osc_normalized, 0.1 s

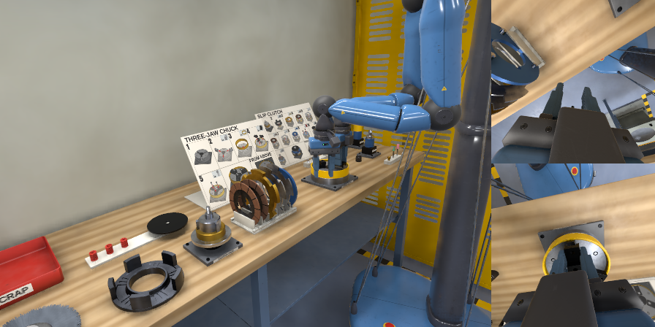R 318 -37 100, 0 0 -100, 41 91 0, 28. L 340 229 146, 0 0 -100, -93 -36 0, 38. Base. Camera 166 1216 533, 40 -86 -33, -91 -40 -7

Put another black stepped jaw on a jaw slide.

[-0.005, -0.001, -0.022, 0.000, 0.000, 0.000, 1.00, 0.000, 0.000, 0.000, 0.000, 0.000, 0.000, 0.19, 0.000, 0.000, 0.000]
